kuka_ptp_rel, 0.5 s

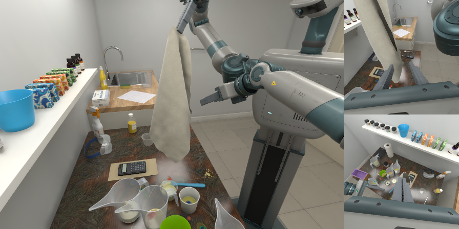R joints 59 134 6 127 135 -92 51, 219 -437 1479, 58 -14 -80, -38 -92 -12, 2. L joints 90 -2 -79 125 82 -46 18, 232 -282 1226, -35 -74 -58, -91 42 0, 57. Torso joints 797. Camera 862 -38 1508, -73 -50 -46, -56 83 0

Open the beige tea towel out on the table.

; hold
